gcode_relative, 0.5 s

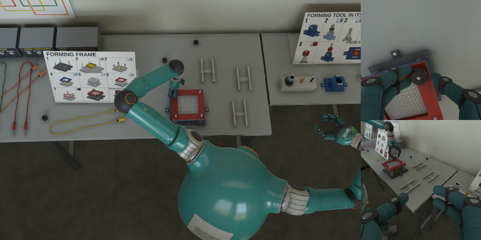R 399 -217 321, 23 86 -45, 97 -24 4, 40, tips 0 -29 146, 12 28 146, -12 28 146. L 320 441 106, -2 -2 -100, 99 17 -2, 32, tips 0 25 145, 12 -24 147, -12 -24 146. Base. Camera -351 137 1784, 31 12 -94, 47 -88 4

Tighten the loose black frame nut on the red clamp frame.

T1 G91 G1 X0.0 Y0.0 Z0.0 A0.0 B0.0 C0.0 S40.3
T2 G91 G1 X-1.6 Y1.7 Z-0.4 A0.8 B0.3 C61.9 S32.2
